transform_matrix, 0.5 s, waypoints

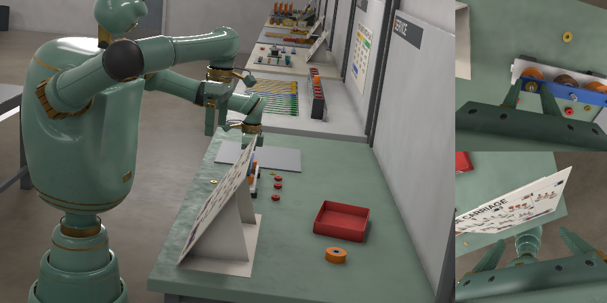R 452 -146 350, 0 0 -100, 0 -100 0, 110. L 449 320 99, 0 0 -100, -17 99 0, 38. Base. Camera 856 -1664 769, -22 93 -30, 96 26 9
right matrix: 1.000 0.000 -0.002 0.452 0.000 -1.000 -0.001 -0.146 -0.002 0.001 -1.000 0.350; gripper: 0.110
left matrix: -0.986 -0.165 -0.001 0.449 -0.165 0.986 -0.001 0.320 0.001 -0.001 -1.000 0.099; gripper: 0.038
base: 0.000 0.000 0.000

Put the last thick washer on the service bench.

right matrix: 1.000 0.000 -0.002 0.452 0.000 -1.000 -0.001 -0.147 -0.002 0.001 -1.000 0.350
left matrix: -0.986 -0.166 -0.002 0.449 -0.166 0.986 -0.003 0.320 0.003 -0.002 -1.000 0.100; gripper: 0.012
